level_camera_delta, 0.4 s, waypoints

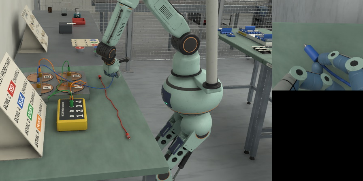R -89 641 1722, 14 74 66, -23 68 -70, 15, tips 0 28 102, 9 4 144, -8 4 144. Base. Camera 689, 2 39 92, 100 -5 0

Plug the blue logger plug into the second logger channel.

R487364448481530535485t500500501i488500494m513499493 B500500500
